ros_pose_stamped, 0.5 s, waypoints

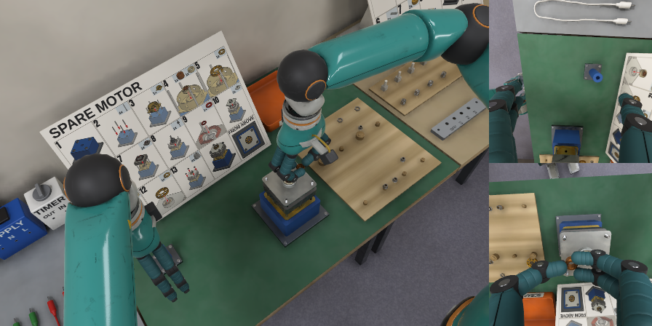R 511 -69 157, -1 1 -100, 24 97 0, 6, tips 0 -13 129, 12 9 130, -12 11 131. L 596 225 171, -1 0 -100, 97 -25 -1, 126, tips 0 76 146, 12 -74 147, -12 -74 147. Base. Camera 277 262 778, 44 -36 -82, -75 -65 -11
right_pose: {position: {x: 0.5108, y: -0.0691, z: 0.1566}, orientation: {x: -0.122, y: -0.993, z: -0.002, w: 0.004}}
right_gripper: {position: 0.0057}
right_thumb: {thumb_x: 0.0000, thumb_y: -0.0128, thumb_z: 0.1290}
right_index: {index_x: 0.0115, index_y: 0.0091, index_z: 0.1304}
right_middle: {middle_x: -0.0115, middle_y: 0.0109, middle_z: 0.1308}
left_pose: {position: {x: 0.5959, y: 0.2252, z: 0.1708}, orientation: {x: -0.791, y: -0.612, z: 0.002, w: 0.003}}
left_gripper: {position: 0.1261}
left_thumb: {thumb_x: 0.0000, thumb_y: 0.0757, thumb_z: 0.1458}
left_index: {index_x: 0.0115, index_y: -0.0741, index_z: 0.1466}
left_middle: {middle_x: -0.0115, middle_y: -0.0739, middle_z: 0.1466}
base: {forward: 0.0000, left: 0.0000, turn_left: 0.000}

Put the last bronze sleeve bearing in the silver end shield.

right_pose: {position: {x: 0.5226, y: -0.0486, z: 0.1497}, orientation: {x: -0.122, y: -0.993, z: -0.002, w: -0.001}}
right_gripper: {position: 0.0000}
right_thumb: {thumb_x: 0.0000, thumb_y: -0.0114, thumb_z: 0.1281}
right_index: {index_x: 0.0115, index_y: 0.0073, index_z: 0.1295}
right_middle: {middle_x: -0.0115, middle_y: 0.0085, middle_z: 0.1291}
left_pose: {position: {x: 0.5959, y: 0.2249, z: 0.1716}, orientation: {x: -0.791, y: -0.612, z: 0.002, w: 0.002}}
left_gripper: {position: 0.1258}
left_thumb: {thumb_x: 0.0000, thumb_y: 0.0756, thumb_z: 0.1459}
left_index: {index_x: 0.0115, index_y: -0.0740, index_z: 0.1467}
left_middle: {middle_x: -0.0115, middle_y: -0.0738, middle_z: 0.1467}
